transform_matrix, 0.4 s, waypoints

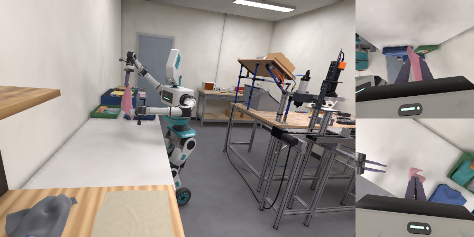R 487 -160 1240, 19 8 -98, 3 -100 -8, 3. L 487 72 1020, -7 -92 -39, 100 -8 -1, 30. Base. Camera 953 1465 1455, -52 -80 -29, -85 52 9
right matrix: 0.982 0.028 0.188 0.487 0.013 -0.997 0.082 -0.160 0.190 -0.078 -0.979 1.240; gripper: 0.003
left matrix: 0.020 0.997 -0.073 0.487 0.389 -0.075 -0.918 0.072 -0.921 -0.010 -0.389 1.020; gripper: 0.030
base: 0.000 0.000 0.000

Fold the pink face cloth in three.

right matrix: 0.935 0.303 0.186 0.487 0.293 -0.953 0.082 -0.160 0.202 -0.023 -0.979 1.239; gripper: 0.000
left matrix: 0.030 0.995 -0.092 0.488 0.380 -0.097 -0.920 0.062 -0.925 -0.007 -0.381 1.019
